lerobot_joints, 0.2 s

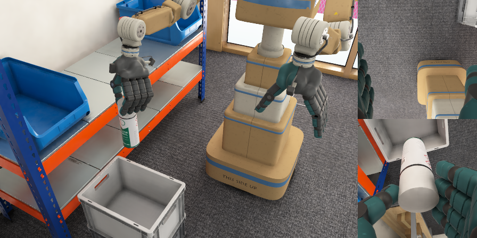R joints 60 20 39 17 -81 -73, 774 -309 864, 28 -2 -96, 27 96 6, 53, tips 0 -40 179, 43 39 183, 14 39 183, -14 39 183, -43 38 183. L joints 54 16 66 18 -117 100, 654 242 926, 0 0 -100, 0 -100 0, 156, tips 0 97 180, 43 -93 183, 14 -93 183, -14 -93 183, -43 -93 183. Torso joints 505. Camera 1519 347 1539, -68 -40 -61, -49 87 -2
{"right_j1.pos": 59.9, "right_j2.pos": 19.6, "right_j3.pos": 38.8, "right_j4.pos": 17.4, "right_j5.pos": -80.9, "right_j6.pos": -73.0, "right_grip.pos": 34, "right_thumb_x.pos": 0.0, "right_thumb_y.pos": -40.1, "right_thumb_z.pos": 178.9, "right_index_x.pos": 42.7, "right_index_y.pos": 38.5, "right_index_z.pos": 183.1, "right_middle_x.pos": 14.2, "right_middle_y.pos": 38.6, "right_middle_z.pos": 183.1, "right_ring_x.pos": -14.2, "right_ring_y.pos": 38.6, "right_ring_z.pos": 183.1, "right_little_x.pos": -42.7, "right_little_y.pos": 38.5, "right_little_z.pos": 183.1, "left_j1.pos": 54.1, "left_j2.pos": 16.0, "left_j3.pos": 66.0, "left_j4.pos": 18.5, "left_j5.pos": -117.0, "left_j6.pos": 100.1, "left_grip.pos": 100, "left_thumb_x.pos": 0.0, "left_thumb_y.pos": 96.6, "left_thumb_z.pos": 180.2, "left_index_x.pos": 42.7, "left_index_y.pos": -93.4, "left_index_z.pos": 183.4, "left_middle_x.pos": 14.2, "left_middle_y.pos": -93.4, "left_middle_z.pos": 183.4, "left_ring_x.pos": -14.2, "left_ring_y.pos": -93.4, "left_ring_z.pos": 183.4, "left_little_x.pos": -42.7, "left_little_y.pos": -93.4, "left_little_z.pos": 183.4, "t1.pos": 504.8}

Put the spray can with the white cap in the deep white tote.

{"right_j1.pos": 60.1, "right_j2.pos": 19.7, "right_j3.pos": 38.1, "right_j4.pos": 17.4, "right_j5.pos": -80.7, "right_j6.pos": -73.2, "right_grip.pos": 24, "right_thumb_x.pos": 0.0, "right_thumb_y.pos": -13.8, "right_thumb_z.pos": 171.3, "right_index_x.pos": 42.7, "right_index_y.pos": 25.9, "right_index_z.pos": 180.3, "right_middle_x.pos": 14.2, "right_middle_y.pos": 24.9, "right_middle_z.pos": 180.3, "right_ring_x.pos": -14.2, "right_ring_y.pos": 25.9, "right_ring_z.pos": 180.3, "right_little_x.pos": -42.7, "right_little_y.pos": 25.8, "right_little_z.pos": 180.3, "left_j1.pos": 54.1, "left_j2.pos": 15.9, "left_j3.pos": 65.9, "left_j4.pos": 18.4, "left_j5.pos": -116.8, "left_j6.pos": 100.1, "left_grip.pos": 100, "left_thumb_x.pos": 0.0, "left_thumb_y.pos": 96.6, "left_thumb_z.pos": 180.2, "left_index_x.pos": 42.7, "left_index_y.pos": -93.4, "left_index_z.pos": 183.4, "left_middle_x.pos": 14.2, "left_middle_y.pos": -93.4, "left_middle_z.pos": 183.4, "left_ring_x.pos": -14.2, "left_ring_y.pos": -93.4, "left_ring_z.pos": 183.4, "left_little_x.pos": -42.7, "left_little_y.pos": -93.4, "left_little_z.pos": 183.4, "t1.pos": 504.9}
